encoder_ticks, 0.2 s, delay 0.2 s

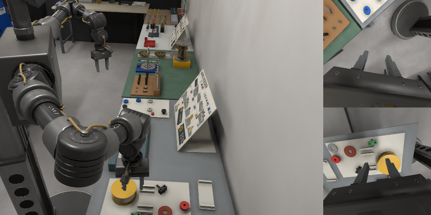R joints 107 75 -123 130 -74 -7 -112, 339 -446 979, 0 1 -100, -97 26 0, 48. L joints 121 66 -122 136 -79 7 88, 359 401 1063, 0 0 -100, -94 -34 0, 50. Torso joints 825. Camera 212 -1031 1705, 30 78 -54, 94 -33 4
3265,2900,650,3527,1204,1971,774,48,3430,2796,658,3597,1150,2122,3044,50,825

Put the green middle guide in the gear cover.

3195,2949,633,3426,1271,1932,610,48,3430,2795,658,3597,1150,2122,3044,50,825
